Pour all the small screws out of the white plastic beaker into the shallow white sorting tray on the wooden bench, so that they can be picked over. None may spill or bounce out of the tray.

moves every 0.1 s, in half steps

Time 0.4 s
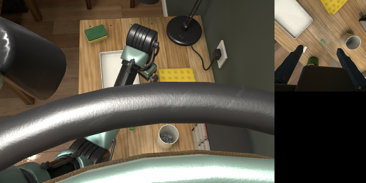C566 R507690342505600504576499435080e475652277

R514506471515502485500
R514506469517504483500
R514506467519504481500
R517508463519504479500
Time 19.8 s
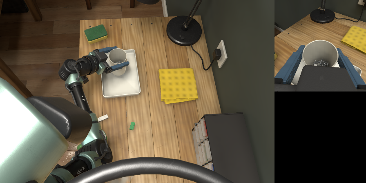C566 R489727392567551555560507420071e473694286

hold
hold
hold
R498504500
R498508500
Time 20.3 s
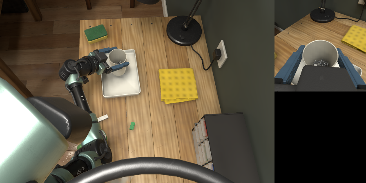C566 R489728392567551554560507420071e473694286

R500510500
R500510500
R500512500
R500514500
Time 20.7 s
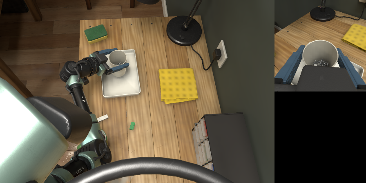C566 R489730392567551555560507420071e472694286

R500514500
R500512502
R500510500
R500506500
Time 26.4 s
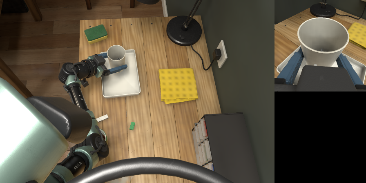C566 R488737393569550552560500420066e470693290

R498500502502504506500
R498498504503506508500
R496500504503506510500
R494500502503508512500
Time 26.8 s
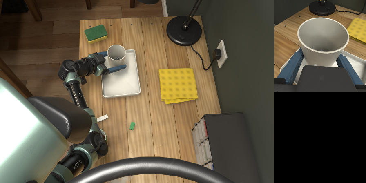C566 R487737393568553550556505417066e470692291

R494498502505508512500
R494498504505508512500
R494498504505510514500
R494498504505510514500
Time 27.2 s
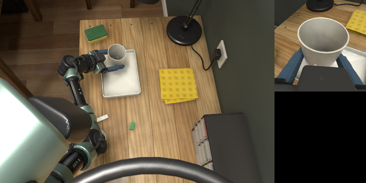C566 R486736394566559547549514414066e469691293

R494498506505510514500
R494500506505510516500
R494500506505512516500
R494500506507512516500
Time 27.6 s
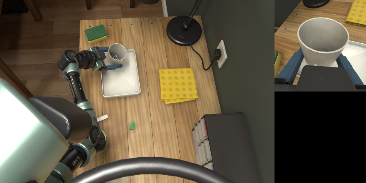C566 R484737395562565544539523411066e468690295

R492500505507512518500
R491498507507512520500
R491498507507512518500
R493500510507514518500
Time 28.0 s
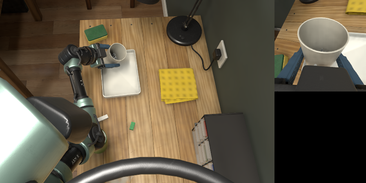C566 R482737397556571542526533409066e467688297

R493502510507514520500
R491500509507512520500
R491500507507512520500
R491500509507514520500
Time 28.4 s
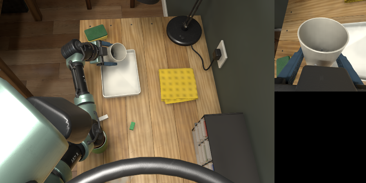C566 R481737399549578540511540409066e467687299

R491502509507514518500
R491502507509514521500
R489504507509514521500
R489504507507514520500
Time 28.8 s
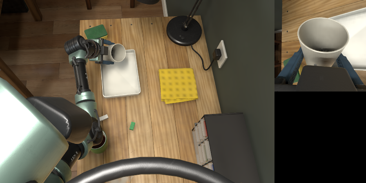C566 R478738401540582540494546411066e466686301

R489502507507512520500
R494504506507512518500
R494504506507514518500
R492504505507514518500
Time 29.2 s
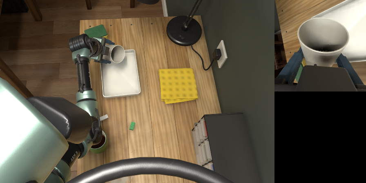C566 R477739402532586540478548415066e466685301

R491502507507512518500e506496502
R491504507507510518500
R496504506505512516500
R496504504505512516500
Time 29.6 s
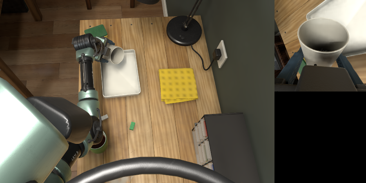C566 R475740404524588541464548420066e467684302

R496502506507510516500
R498502504505510514500
R496504502505510514500
R496502504505508514500
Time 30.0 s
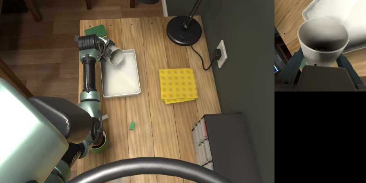C566 R474741404517588544453546425066e467685301

R496502502505508512500
R498502502503508510500
R498504502503506510500
R498502504503506510500
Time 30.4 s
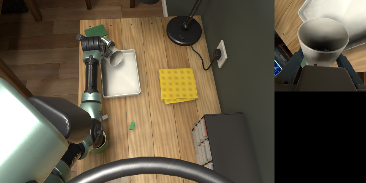C566 R474742405512588545446544428066e467685301

R498502502503506508500
hold
hold
hold
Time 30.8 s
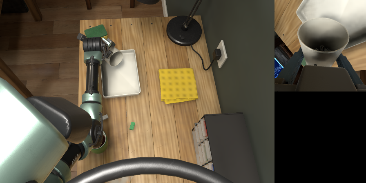C566 R473742405510588546442543431066e467686300

hold
R500500500
hold
hold
R500500498502500502500
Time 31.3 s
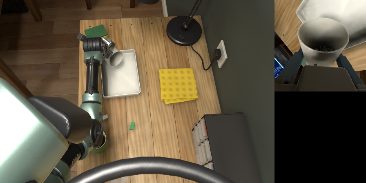C566 R473742405510588546442543431066e467686300

R500500498504500504500
R500500498508500507500
R500502500509500509500
R502502500509500509500
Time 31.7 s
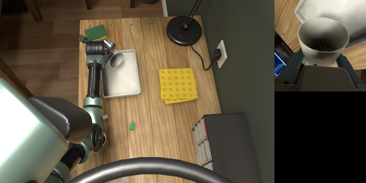C566 R473743405506586550440544433066e467688297

R502502498508500507500
R502502498508500507500
R500502500509500509500
R500502500509500509500
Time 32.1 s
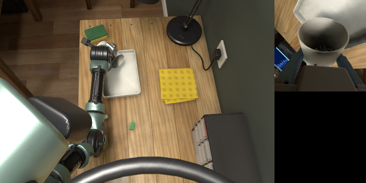C566 R474743405501583556438544436066e467691294

R500500498508500507500
R500498498508500507500
R500498500508500507500
R502502498506500506500
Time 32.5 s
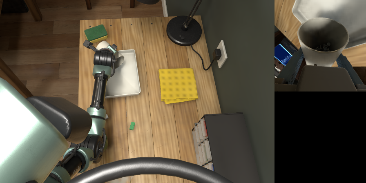C566 R474743405497579561436545438066e467693291

R502502498506500506500
R502498498508500507500
R500498498508500507500
R500500500506500506500
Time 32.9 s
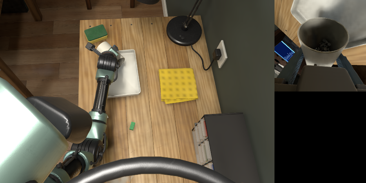C566 R474743404493576565433545440066e467694288

R500498500506500504500
R502498498506500504500
R502498498506500504500
R500500498506500504500
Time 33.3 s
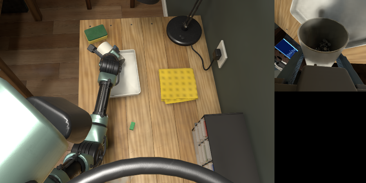C566 R474743404490573568432545442066e467695287

R500500498506500504500
R500500500506500504500
R502500500504500504500
R500500498504500504500
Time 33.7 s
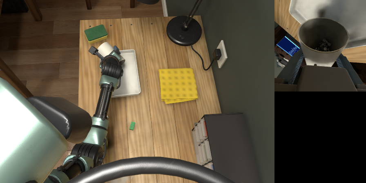C566 R474743404488570570430544444066e467696285

R502498498504500504500
R502498498504500504500
R502498498504500504500
R500498498504500502500
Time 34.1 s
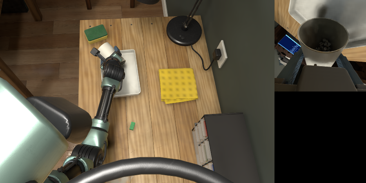C566 R475743404486568572429544445066e467697284

R500498500504500502500
R500500500504500504500
hold
hold
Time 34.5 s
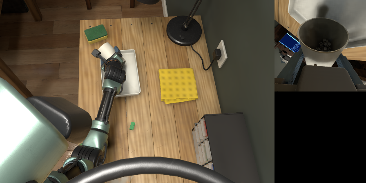C566 R475743404484566574428544446066e467697283

hold
hold
hold
hold
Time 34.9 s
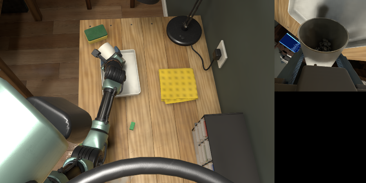C566 R475743404484566574428544446066e467697283

hold
hold
R502498500502500502500
R502498500504500502500
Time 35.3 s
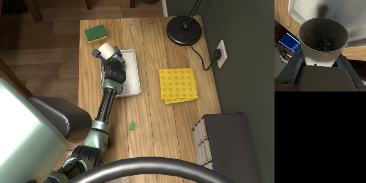C566 R475743404484565574428544446066e467697283

R500500498504500502500
R500500498504500502500
R500498498504500502500
R500498500502500504500
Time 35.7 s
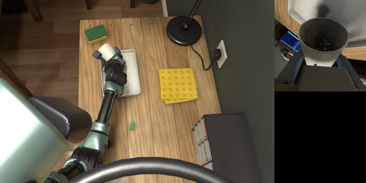C566 R475743403483563576427544447066e467698282

R500498500502500504500
R500498500502500502500
R500498500504500502500
R500498502504500502500
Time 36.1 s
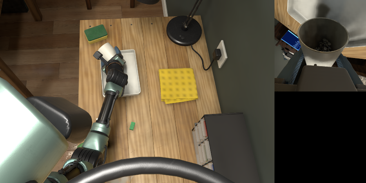C566 R475743404482561577426543448066e467698282

R500500500502500502500
R500498500502500502500
R500498500504500502500
R498498502504500502500
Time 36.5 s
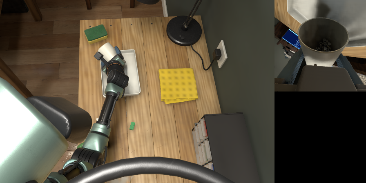C566 R475743404481559578425543449066e467698281

R498498500502500502500
R498498500502500504500
R500498500504500504500
hold
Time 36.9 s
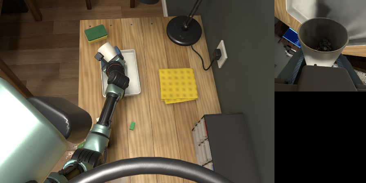C566 R474742404479557579424542450066e467698281

R500498498502500502500
R500498498504500502500
R500496500504500502500
hold
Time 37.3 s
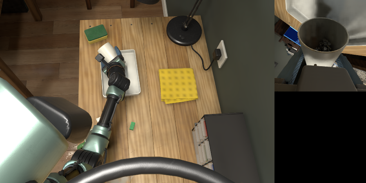C566 R474742404478555581424542451066e467699280

R500498500502500502500
R500498498504500504500
hold
R500498500504500502500
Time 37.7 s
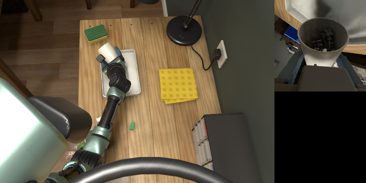C566 R474742404477553582423541452066e467699280

R500496500
R500498500502500502500
R502496500502500502500
R502498500502500502500
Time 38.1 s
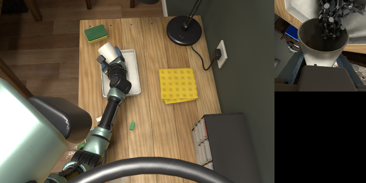C566 R475741404476551583422541452066e467699280

R500498500
hold
hold
hold
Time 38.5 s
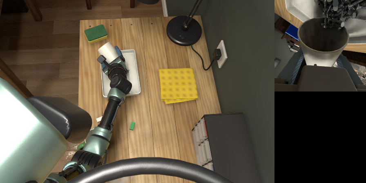C566 R475741404476551583422541453066e467699280

hold
hold
hold
hold
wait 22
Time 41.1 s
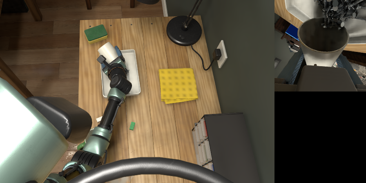C566 R475741404476551583422541453065e467699280

R500498500502500502500
R500498500504500504500
R500498500506500504500
R500496502
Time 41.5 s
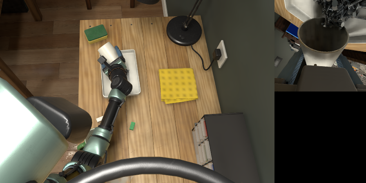C566 R474741404475548584421540454066e467699279

R500496502504500502500
R498494500504500504500
R500496500504500504500
R500494500504500504500
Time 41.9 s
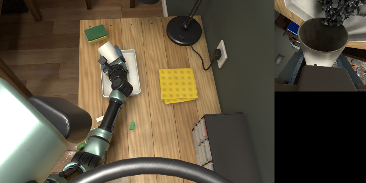C566 R474740404474545585420540455066e467699279

R500494500504500504500
R498496500504500504500
R500498500504500502500
R500496502504500502500
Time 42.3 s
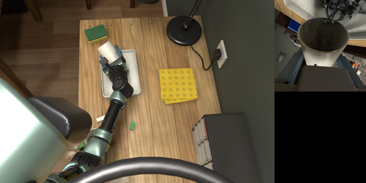C566 R474739404473542587419539456066e466699279

R500494502504500504500
R498494500506500504500
R498496500
R500496502504500504500
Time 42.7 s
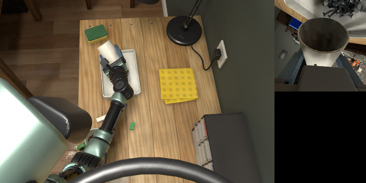C566 R474738404472538588418538457065e466699278

R502494502504500504500
R502496500504500504500
R500496498504500504500
R500494498504500504500
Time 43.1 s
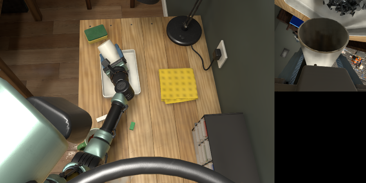C566 R474737404470535589417536458065e466699279

R500494500504500502500
R500496500504500502500
R500496500504500504500
R500494498506500504500
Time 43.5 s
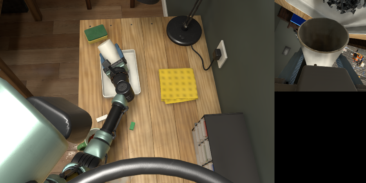C566 R474735404470531590416535459065e466699278

R500496498506500502500
R500498498504500504500
R502496500504500504500
R502494500504500504500
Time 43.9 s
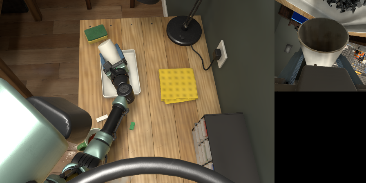C566 R474735404469527591415534461065e466700278

R502494500504500502500
R502494498504500502500
R500496498504500504500
R500496498504500504500
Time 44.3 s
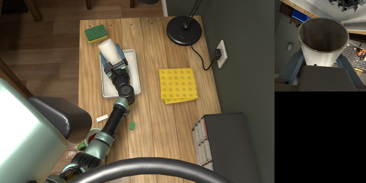C566 R475733404468524592414533462065e466700278

R500496500504500504500
R502496498504500504500
hold
R500500500
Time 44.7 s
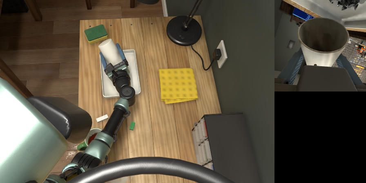C566 R475733403468521592413532462065e466700278

hold
hold
hold
R500500500496500496500
R500498500493500491500
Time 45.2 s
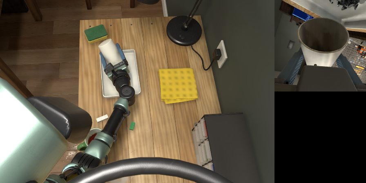C566 R475733404468522592413533462065e466700278

R498498498489500489500
R498498498487500489500
R500498498485500487500
R500498500483500485500
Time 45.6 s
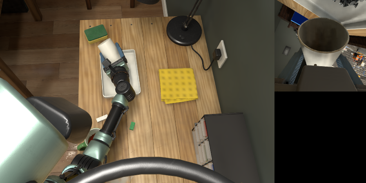C566 R475732403470534589417536459065e466700277

R502496500483500485500
R502496498481500483500e510498503
R502496496479500481500
R504496496479500481500
